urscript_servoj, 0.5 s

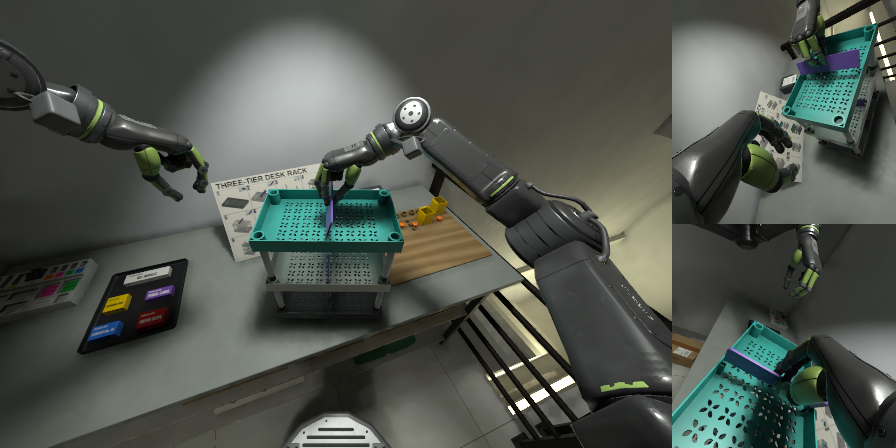R joints 83 23 -63 72 116 -75 -40, 512 12 388, -13 28 -95, 2 96 28, 0, tips 15 40 125, 24 54 126, 6 55 124, -10 43 56, -22 42 51. L joints 92 66 -58 105 100 -85 2, 454 276 453, 0 0 -100, -77 64 0, 23, tips 15 -28 124, 24 -66 125, 6 -66 125, -10 -40 66, -22 -39 59. Torso joints 476. Base. Head 0 43. Camera 107 2 690, 73 0 -68, 0 -100 0
servoj([1.4436, 0.3980, -1.0957, 1.2614, 2.0267, -1.3054, -0.7015]) # right
rq_move(255) # right
set_thumb([0.015, 0.040, 0.125]) # right
set_index([0.024, 0.054, 0.126]) # right
set_middle([0.006, 0.055, 0.124]) # right
set_ring([-0.010, 0.043, 0.056]) # right
set_little([-0.022, 0.042, 0.051]) # right
servoj([1.6058, 1.1569, -1.0121, 1.8265, 1.7369, -1.4853, 0.0263]) # left
rq_move(194) # left
set_thumb([0.015, -0.028, 0.124]) # left
set_index([0.024, -0.066, 0.125]) # left
set_middle([0.006, -0.066, 0.125]) # left
set_ring([-0.010, -0.040, 0.066]) # left
set_little([-0.022, -0.039, 0.059]) # left
set_torso([0.476])
set_base([0.000, 0.000, 0.0000])
set_head([-0.0001, 0.7491])

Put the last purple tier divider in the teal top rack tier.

servoj([1.4235, 0.4261, -1.0975, 1.3316, 1.9854, -1.2564, -0.7017]) # right
set_thumb([0.015, 0.049, 0.122]) # right
set_index([0.023, 0.049, 0.124]) # right
set_middle([0.006, 0.051, 0.123]) # right
set_little([-0.021, 0.041, 0.051]) # right
servoj([1.6054, 1.1559, -1.0127, 1.8245, 1.7363, -1.4851, 0.0252]) # left
rq_move(192) # left
set_little([-0.022, -0.040, 0.059]) # left
set_head([0.0020, 0.7491])
